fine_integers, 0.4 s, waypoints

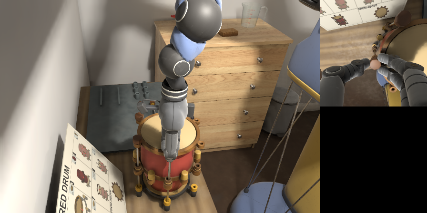R 742 183 273, 0 0 -100, -26 -97 0, 16, tips 0 -19 176, 15 18 177, -15 21 177. Base. Camera 889 672 782, -19 -79 -58, -98 21 3
74165,18330,27320,-31126,4142,5,1605,0,-1890,17583,1517,1814,17732,-1517,2116,17741,0,0,0

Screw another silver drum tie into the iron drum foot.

74244,17999,27299,-26928,16216,68,159,0,-954,17192,1517,1272,17559,-1517,1389,17571,-3,0,2
